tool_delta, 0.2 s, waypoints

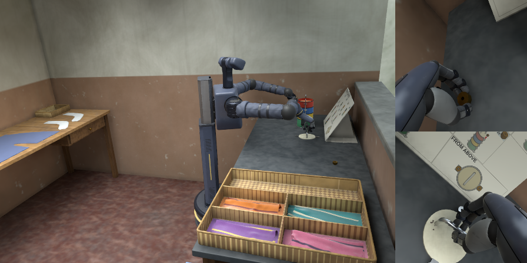R 688 804 2034, 0 100 0, 97 0 -23, 5, tips 16 37 123, 23 57 124, 6 55 125, -10 40 62, -21 39 56. L 778 832 2464, 1 100 -1, -100 1 -2, 17, tips 16 -29 124, 24 -61 125, 7 -62 125, -10 -40 60, -21 -39 54. Base. Camera 1630, -3 34 94, 100 8 0

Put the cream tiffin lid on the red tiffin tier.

R500500472501500499495t501519493i499492497m500489495r500500496l500501497 L502500470499500501486t501484496i498508497m500508497r500499497l500499498 B500500500
